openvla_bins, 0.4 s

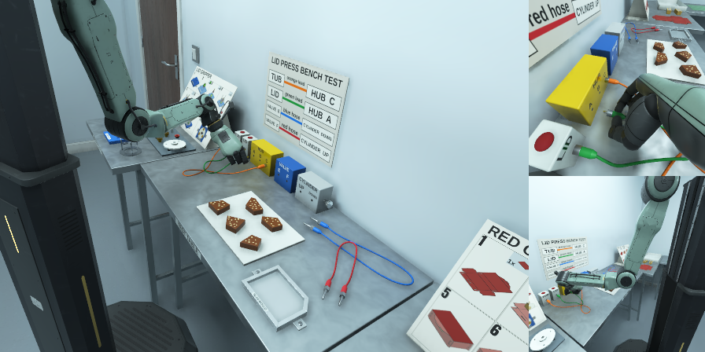R -89 -63 1351, 29 59 76, 47 60 -65, 1, tips 21 41 128, 25 67 131, 8 54 76, -14 52 67. Base. Camera 641, 8 -87 -49

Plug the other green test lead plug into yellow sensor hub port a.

131 126 130 127 123 128 0 128 127 128 128 128 128 128 129 129 128 128 128 128 128 128
